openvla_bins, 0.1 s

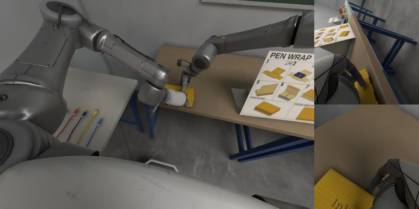R 137 -93 644, -22 78 59, 12 -58 81, 27, tips 15 21 122, 17 81 123, 7 47 80, -11 44 72. L 107 -14 595, 13 0 99, -98 -12 13, 33, tips 14 -18 125, 16 -86 127, 7 -47 81, -11 -44 72. Base. Camera 510, 0 -56 -83

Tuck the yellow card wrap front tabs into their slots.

128 129 128 128 128 128 69 128 128 128 128 128 128 128 128 128 128 128 128 129 128 131 128 128 128 80 128 128 128 128 128 128 128 128 128 128 128 128 128 128 128
